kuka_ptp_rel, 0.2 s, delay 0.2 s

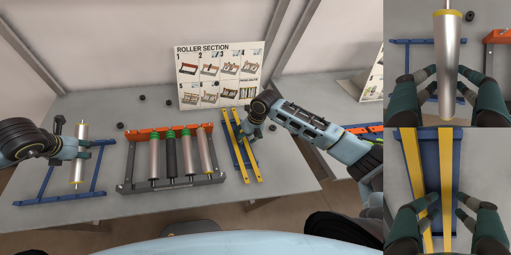R joints 38 54 -53 100 61 -87 127, 454 -283 31, 0 0 -100, 0 -100 0, 30, tips 19 -23 131, 19 23 131, -19 23 131, -19 -23 131. L joints 63 91 -78 135 -121 71 -39, 401 346 138, 34 12 -93, 3 -99 -12, 33, tips 18 24 130, 19 -25 131, -19 -25 131, -19 25 131. Torso joints 772. Base. Camera 124 -8 612, 58 -6 -81, -11 -99 0

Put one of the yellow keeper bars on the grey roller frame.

R: PTP_REL {A1 -0.06, A2 0.06, A3 0.01, A4 0.08, A5 0.00, A6 0.05, A7 0.03}
R: GRIP(29.7)
L: PTP_REL {A1 3.46, A2 -12.73, A3 -2.63, A4 -6.99, A5 6.09, A6 5.89, A7 4.05}
L: GRIP(18.3)
